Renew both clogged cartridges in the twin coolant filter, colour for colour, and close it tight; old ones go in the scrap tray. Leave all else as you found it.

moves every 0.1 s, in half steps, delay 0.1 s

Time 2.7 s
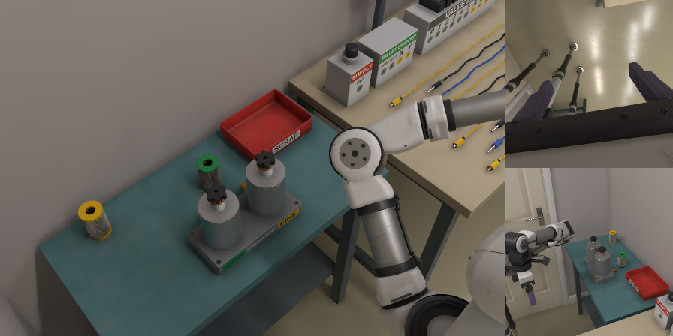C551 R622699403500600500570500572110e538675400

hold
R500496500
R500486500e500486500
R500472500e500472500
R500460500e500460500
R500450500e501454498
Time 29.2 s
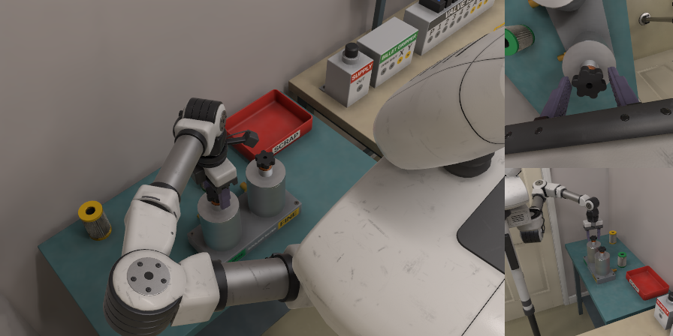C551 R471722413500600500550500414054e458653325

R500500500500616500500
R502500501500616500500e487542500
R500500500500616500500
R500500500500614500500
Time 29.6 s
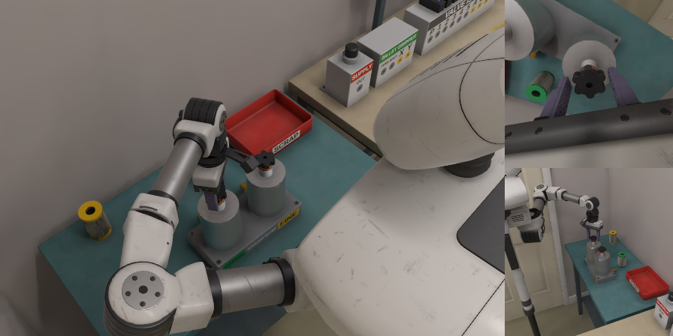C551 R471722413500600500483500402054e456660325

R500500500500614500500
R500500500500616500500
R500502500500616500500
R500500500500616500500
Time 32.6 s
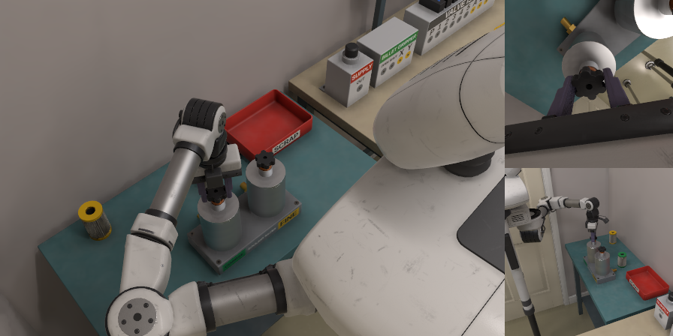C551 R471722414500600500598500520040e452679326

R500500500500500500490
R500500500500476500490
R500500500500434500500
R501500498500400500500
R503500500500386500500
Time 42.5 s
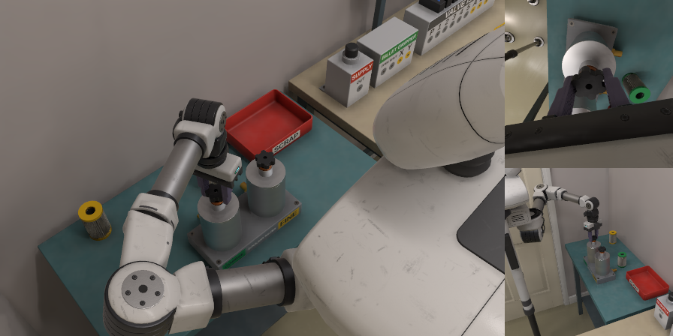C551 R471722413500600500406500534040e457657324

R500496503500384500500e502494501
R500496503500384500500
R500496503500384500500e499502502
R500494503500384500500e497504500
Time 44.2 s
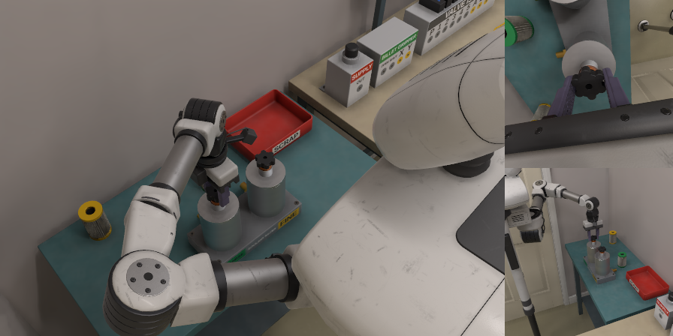C551 R471722413500600500566500425040e458652325

hold
hold
hold
hold
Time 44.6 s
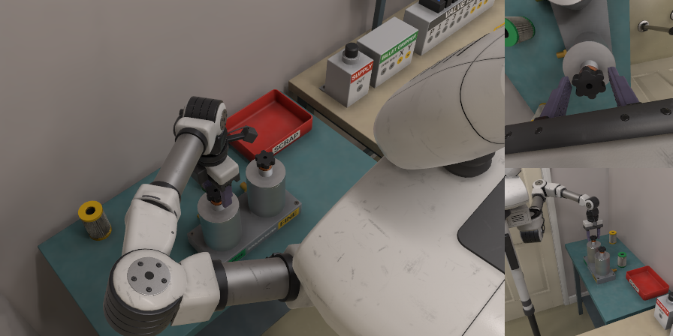C551 R471721414500600500566500425054e459652325

R498500499500508500500
R500500500500546500500
R500500500500586500500
R500502500500610500500
R500500500500616500500
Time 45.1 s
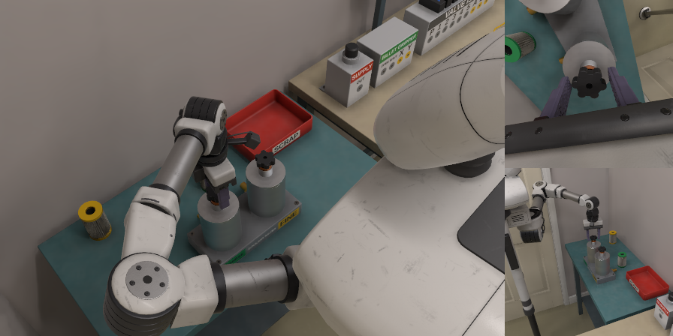C551 R471721414500600500542500409054e458654325

R500500500500616500500
R500500500500616500500e487544503
R500500500500616500500
R500500500500616500500
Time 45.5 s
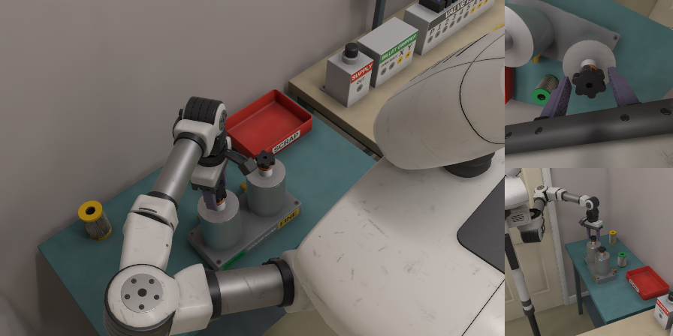C551 R471721413500600500464500407054e455662325

R500500500500614500500
R500500500500614500500
R500500500500616500500
R500500500500616500500
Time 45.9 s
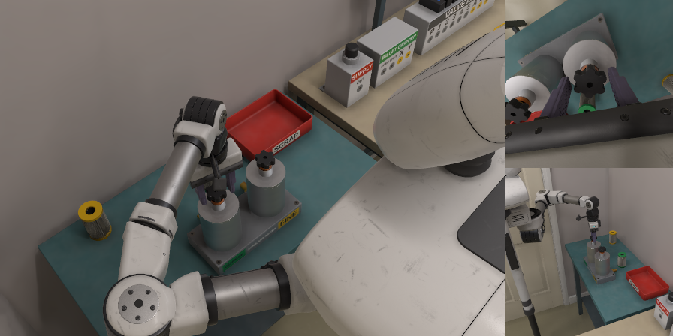C551 R471721414501600500412500453054e454669325

R500500500500616500500
R500500500500614500500
R500500500500614500500
R500500500500616500500
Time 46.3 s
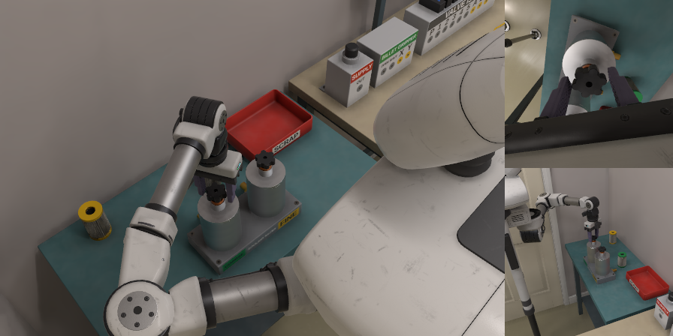C551 R471721414500600500408500540054e453674326

R500500500500616500500e501492498
R500500500500616500500
R500500500500616500500
R500500500500616500500e499512502
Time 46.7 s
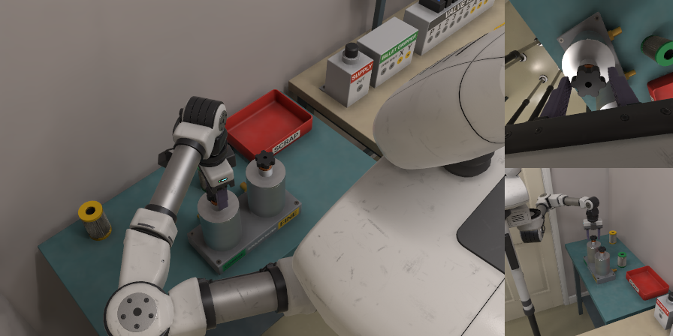C551 R471721414500600500466500594054e453674326

R500500500500614500500e503484497
R500500500500614500500
R500500500500616500500
R499500502500616500500
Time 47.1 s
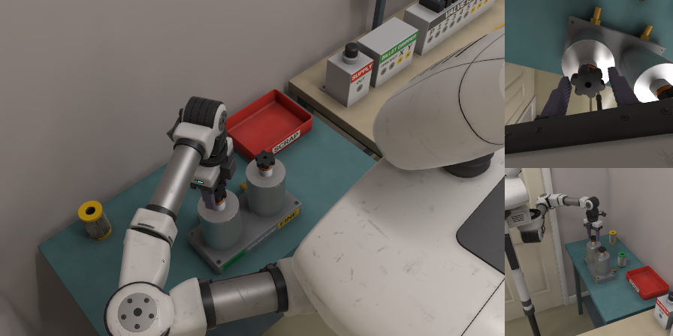C551 R471721414500600500544500590054e453674326

R500500500500616500500
R500500500500608500500
R500504500500570500500
R500506500500528500500
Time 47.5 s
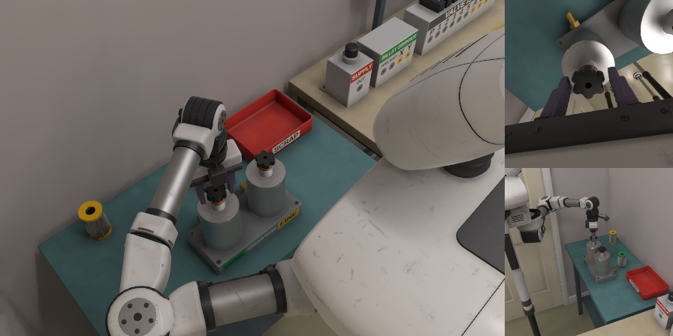C551 R471721414500600500595500532054e452679327

hold
hold
hold
R500500500502500501460
R500500500500500500460
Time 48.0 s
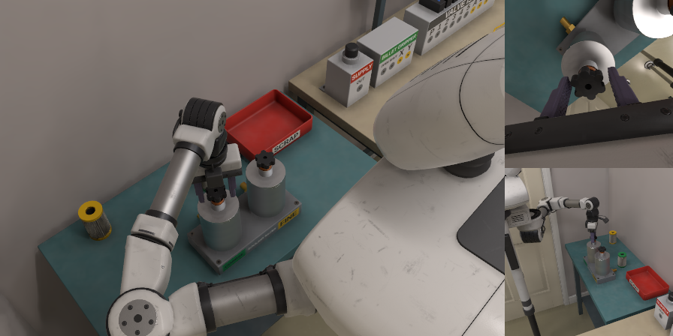C551 R471722414500600500598500520054e452680327

R500500500500500500460
hold
hold
R500500500500500500460
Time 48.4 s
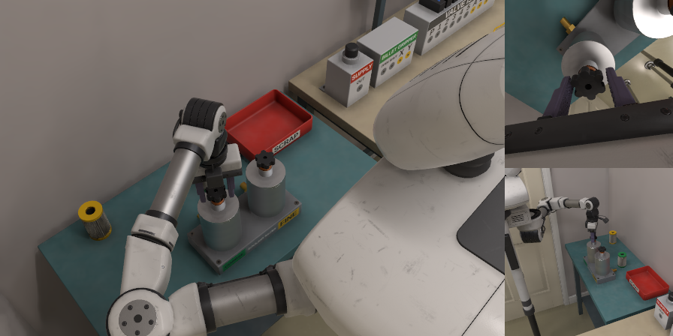C551 R471722414500600500598500520049e452680327

R502500501500500500490
R502500501500500500490
R502500501500476500490e503474497
R502500501500434500500e506444492
R502500501500400500500
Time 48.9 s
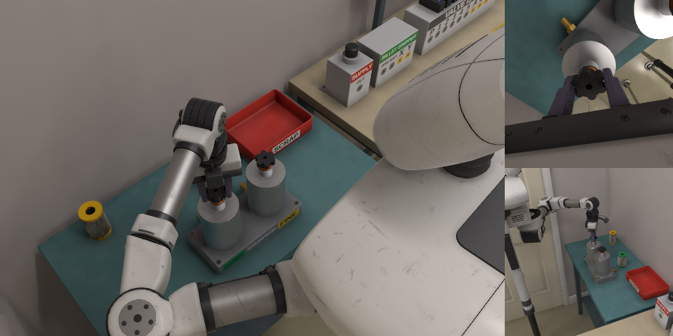C551 R471722414500600500597500525040e452679326

R502498501500386500500
R502498501500384500500
R502498501500384500500
R502498501500384500500
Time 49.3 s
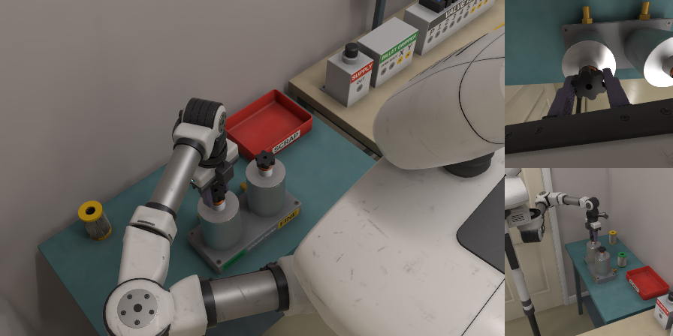C551 R471722414500600500555500583040e454670325

R502498501500384500500
R502498501500384500500
R502498501500384500500e504480501
R502498501500384500500
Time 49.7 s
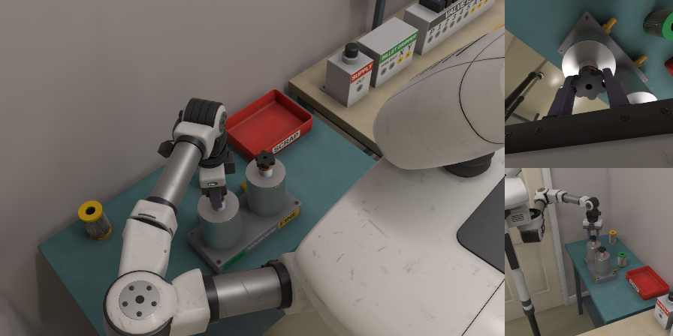C551 R471722414500600500478500598040e455664324

R502496501500384500500
R502496501500384500500
R502496501500384500500
R502496501500384500500
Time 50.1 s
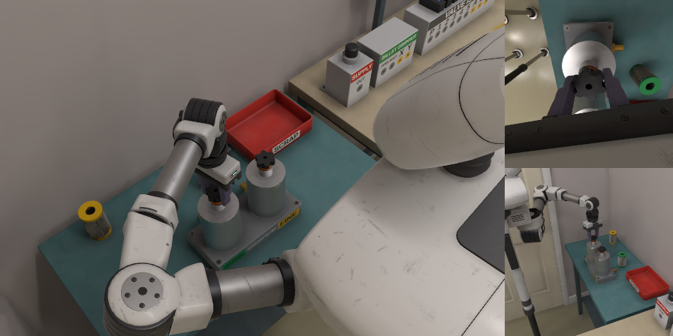C551 R471722413500600500415500552040e456658324

R500496503500384500500e507474504
R500496503500384500500e504486501
R500496503500384500500e497508500
R500496503500384500500e498502499
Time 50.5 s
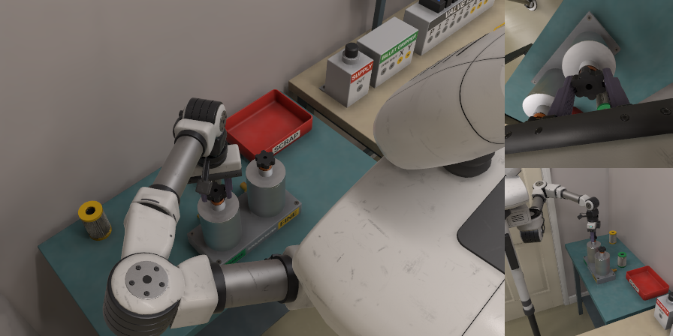C551 R471722413500600500403500474040e458653325

R500496503500384500500e496510499
R500496503500384500500e497504500
R500494503500384500500
R500494503500384500500e498502499
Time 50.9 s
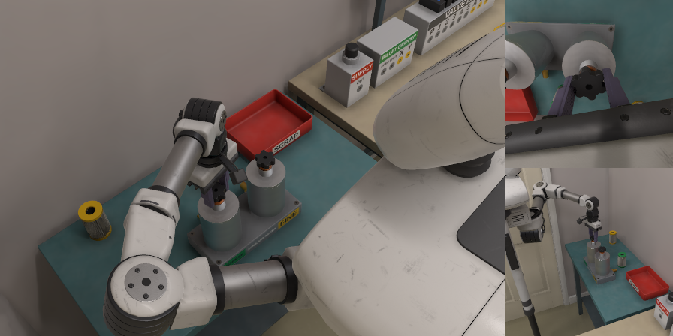C551 R471722413500600500452500412040e457655325

R500494503500384500500
R499496502500384500500e498504499
R500498500500384500500e498504499
R500500500502408501500
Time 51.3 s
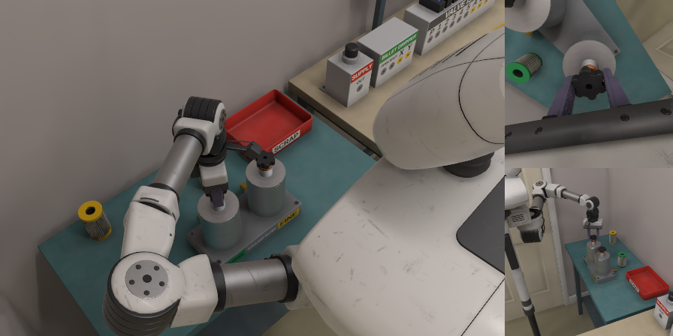C551 R471721413500600500530500405040e458653325

R500500500500452500500
hold
hold
hold
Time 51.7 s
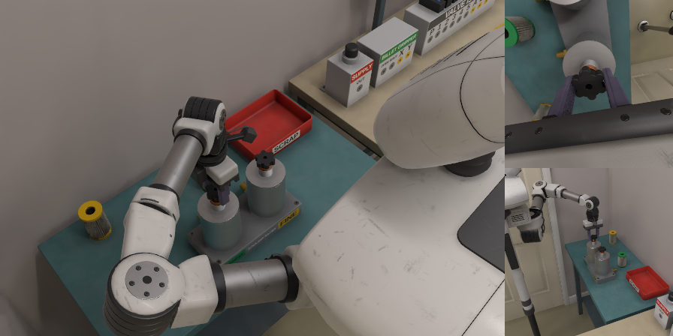C551 R471721414500600500566500425040e458653325

R500494500
R500486500
R500482500
R500484500
